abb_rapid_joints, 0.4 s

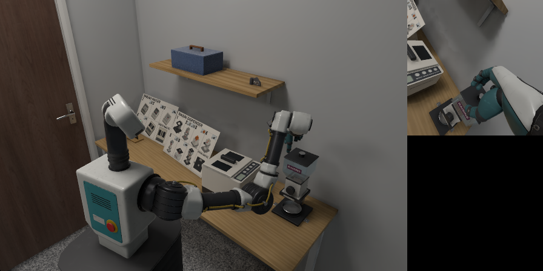R joints 66 37 89 49 -106 -9, 577 -415 1185, 16 5 -99, 95 27 17, 44, tips 15 18 124, 24 76 125, 6 76 126, -10 40 66, -21 39 59. Torso joints 318. Base. Camera -517 -605 1804, 77 43 -48, 48 -88 0
MoveAbsJ [65.9,37.0,89.0,48.7,-106.0,-8.7], vmax, fine, tool0;
g_MoveTo 43.6;
Set_thumb [15.1,17.8,124.0];
Set_index [24.2,76.5,125.3];
Set_middle [5.8,76.2,125.8];
Set_ring [-9.9,40.4,65.7];
Set_little [-21.1,39.0,59.3];
Set_torso [318.3];
Set_base [0.0,0.0,0.0];

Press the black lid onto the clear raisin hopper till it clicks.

Stop;
